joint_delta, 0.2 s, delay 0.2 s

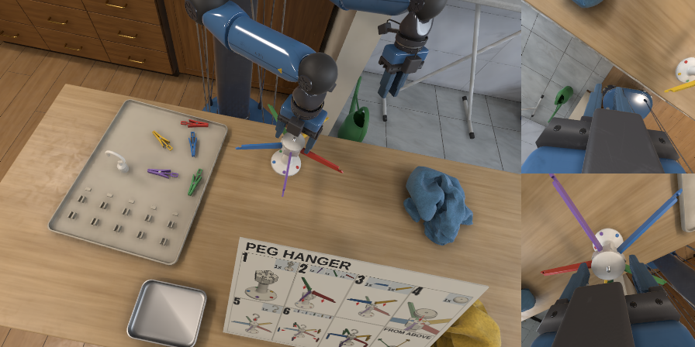R joints -31 20 81 0 -101 76, 492 31 947, 0 0 -100, -71 -71 0, 74. L joints 20 -7 122 5 -102 -19, 416 318 991, 25 0 -97, -1 -100 0, 24. Torso joints 806. Camera 852 -205 1556, -41 19 -89, 24 97 9

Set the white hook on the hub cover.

R545463616501423356490 L471486494578509367500
